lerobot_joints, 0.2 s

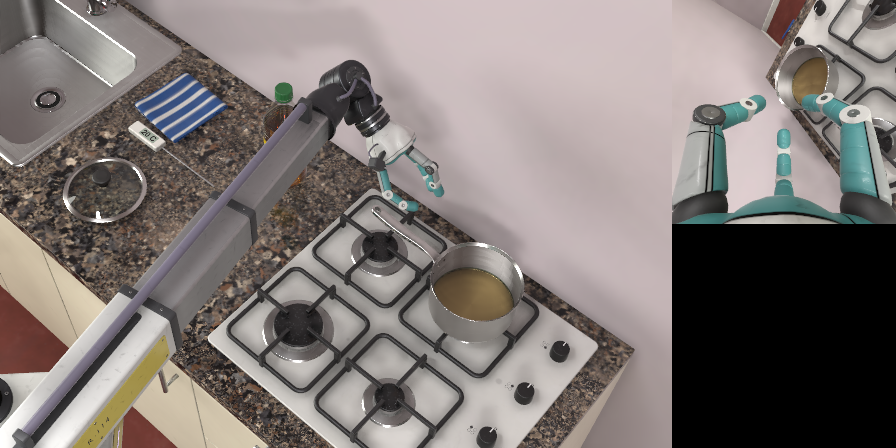R joints -55 192 213 -51 -96 -85, 673 567 297, 58 -52 -62, -46 42 -78, 48, tips 0 -32 146, 28 16 146, -28 16 146. Torso joints 887. Camera 418 -491 1686, 5 58 -81, 100 -6 2
{"j1.pos": -55.3, "j2.pos": 191.8, "j3.pos": 212.9, "j4.pos": -51.1, "j5.pos": -95.7, "j6.pos": -85.3, "grip.pos": 34, "thumb_x.pos": 0.0, "thumb_y.pos": -31.9, "thumb_z.pos": 146.3, "index_x.pos": 27.8, "index_y.pos": 15.7, "index_z.pos": 146.2, "middle_x.pos": -27.8, "middle_y.pos": 15.7, "middle_z.pos": 146.3, "t1.pos": 887.3}

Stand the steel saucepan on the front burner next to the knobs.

{"j1.pos": -55.4, "j2.pos": 192.0, "j3.pos": 213.1, "j4.pos": -51.4, "j5.pos": -95.7, "j6.pos": -85.3, "grip.pos": 34, "thumb_x.pos": 0.0, "thumb_y.pos": -32.2, "thumb_z.pos": 146.3, "index_x.pos": 28.2, "index_y.pos": 15.8, "index_z.pos": 146.3, "middle_x.pos": -28.2, "middle_y.pos": 15.8, "middle_z.pos": 146.3, "t1.pos": 859.2}
